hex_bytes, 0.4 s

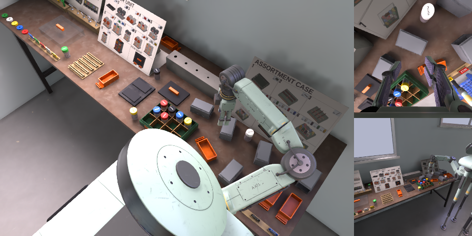R 194 1002 681, -1 100 0, 6 1 -100, 56. Base. Camera 1143, 0 83 56, 100 0 0

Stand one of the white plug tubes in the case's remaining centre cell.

CBD977876800800800878800800800
